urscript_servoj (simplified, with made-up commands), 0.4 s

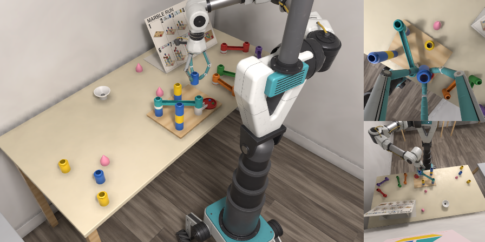R joints 98 29 -104 101 -86 79 -39, 464 -29 942, 0 1 -100, 33 -94 -1, 30, tips 0 -23 198, 18 11 199, -18 11 198. Torso joints 378. Base. Camera -528 631 1873, 60 -36 -71, -51 -86 0
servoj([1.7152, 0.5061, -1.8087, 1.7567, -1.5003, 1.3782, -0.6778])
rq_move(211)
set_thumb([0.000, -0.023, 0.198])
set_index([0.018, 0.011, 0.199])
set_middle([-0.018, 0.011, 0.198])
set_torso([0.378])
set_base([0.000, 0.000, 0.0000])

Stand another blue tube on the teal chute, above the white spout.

servoj([1.7170, 0.5143, -1.8105, 1.7636, -1.5035, 1.3784, -0.6780])
rq_move(232)
set_thumb([0.000, -0.008, 0.194])
set_index([0.001, -0.001, 0.192])
set_middle([-0.001, -0.001, 0.191])
set_base([0.000, 0.001, 0.0015])
